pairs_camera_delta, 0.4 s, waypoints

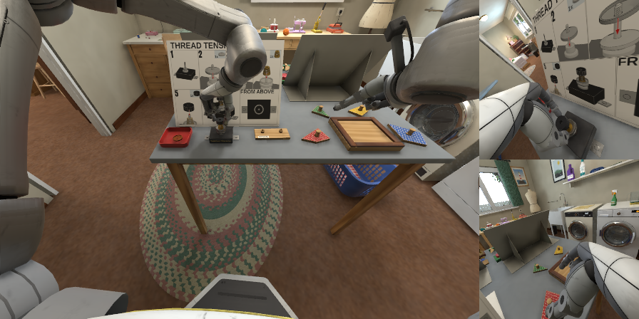R 299 -155 426, -30 3 95, 91 -30 29, 50, tips 11 5 134, 16 97 136, 6 47 80, -11 43 71. L -68 -137 546, 1 69 72, 86 36 -36, 18, tips 15 -27 134, 16 -75 135, 7 -48 69, -11 -46 62. Base. Head 5 46. Camera 1179, 0 -69 -72

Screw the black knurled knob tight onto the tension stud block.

R: position x=+0 y=+0 z=+0 rotation rx=+0.0 ry=+0.0 rz=-0.1 grip=-1 thumb thumb_x=+0 thumb_y=+0 thumb_z=+0 index index_x=+0 index_y=+0 index_z=+0 middle middle_x=+0 middle_y=+0 middle_z=+0 ring ring_x=+0 ring_y=+0 ring_z=+0 | L: position x=+0 y=+1 z=+1 rotation rx=-0.1 ry=-35.1 rz=-35.9 grip=+1 thumb thumb_x=+0 thumb_y=+1 thumb_z=+0 index index_x=+0 index_y=-1 index_z=+0 middle middle_x=+0 middle_y=+1 middle_z=+10 ring ring_x=+0 ring_y=+2 ring_z=+9 | base forward=+0 left=+0 turn_left=+0.0
